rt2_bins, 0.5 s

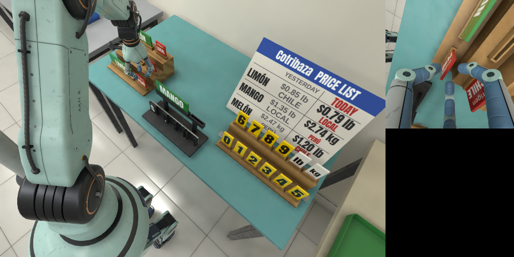R 398 317 933, 0 -1 -100, 100 0 0, 34, tips 0 -25 147, 21 12 147, -21 12 147. Base. Camera 70 -254 1561, 38 32 -87, 67 -74 2

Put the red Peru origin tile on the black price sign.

0 128 128 113 128 128 128 219 128 135 128 123 124 129 133 125 128 128 128 128
